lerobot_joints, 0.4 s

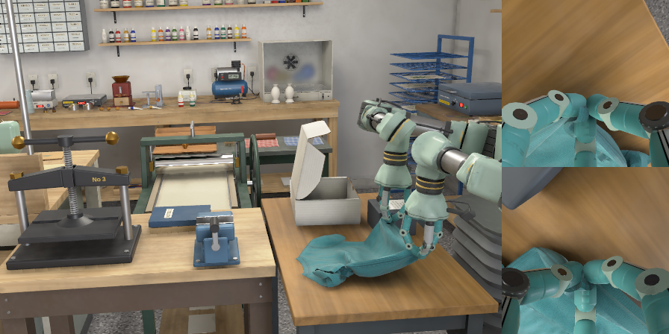R joints 103 28 -88 119 -115 109 128, 409 -73 88, 6 3 -100, -32 95 1, 2, tips 0 -9 144, 8 2 143, -8 4 143. L joints 106 40 -92 123 -112 106 132, 408 146 87, 6 -4 -100, 14 99 -3, 1, tips 0 9 144, 7 -3 144, -7 -4 143. Torso joints 267. Base. Camera 860 1265 622, -6 -96 -27, -100 7 -3
{"right_j1.pos": 102.5, "right_j2.pos": 27.7, "right_j3.pos": -87.9, "right_j4.pos": 118.9, "right_j5.pos": -115.0, "right_j6.pos": 109.0, "right_j7.pos": 127.6, "right_grip.pos": 1, "right_thumb_x.pos": 0.0, "right_thumb_y.pos": -9.5, "right_thumb_z.pos": 143.7, "right_index_x.pos": 7.8, "right_index_y.pos": 2.1, "right_index_z.pos": 143.2, "right_middle_x.pos": -7.6, "right_middle_y.pos": 4.4, "right_middle_z.pos": 142.7, "left_j1.pos": 105.9, "left_j2.pos": 39.6, "left_j3.pos": -92.2, "left_j4.pos": 123.4, "left_j5.pos": -112.2, "left_j6.pos": 106.1, "left_j7.pos": 132.0, "left_grip.pos": 0, "left_thumb_x.pos": 0.0, "left_thumb_y.pos": 9.0, "left_thumb_z.pos": 144.3, "left_index_x.pos": 7.3, "left_index_y.pos": -3.1, "left_index_z.pos": 144.2, "left_middle_x.pos": -6.9, "left_middle_y.pos": -4.0, "left_middle_z.pos": 143.5, "t1.pos": 266.8, "forward.pos": 0.0, "left.pos": 0.0, "turn_left.pos": 0.0}

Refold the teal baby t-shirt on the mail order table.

{"right_j1.pos": 97.8, "right_j2.pos": 27.3, "right_j3.pos": -88.0, "right_j4.pos": 126.1, "right_j5.pos": -116.0, "right_j6.pos": 108.0, "right_j7.pos": 134.0, "right_grip.pos": 10, "right_thumb_x.pos": 0.0, "right_thumb_y.pos": 9.2, "right_thumb_z.pos": 131.8, "right_index_x.pos": -15.9, "right_index_y.pos": -9.2, "right_index_z.pos": 124.1, "right_middle_x.pos": 15.8, "right_middle_y.pos": -9.6, "right_middle_z.pos": 124.2, "left_j1.pos": 101.5, "left_j2.pos": 40.3, "left_j3.pos": -92.6, "left_j4.pos": 131.0, "left_j5.pos": -113.3, "left_j6.pos": 104.9, "left_j7.pos": 136.8, "left_grip.pos": 13, "left_thumb_x.pos": 0.0, "left_thumb_y.pos": -10.8, "left_thumb_z.pos": 131.6, "left_index_x.pos": -18.5, "left_index_y.pos": 10.7, "left_index_z.pos": 122.8, "left_middle_x.pos": 17.4, "left_middle_y.pos": 10.2, "left_middle_z.pos": 123.9, "t1.pos": 266.7, "forward.pos": 0.0, "left.pos": 0.0, "turn_left.pos": 0.0}
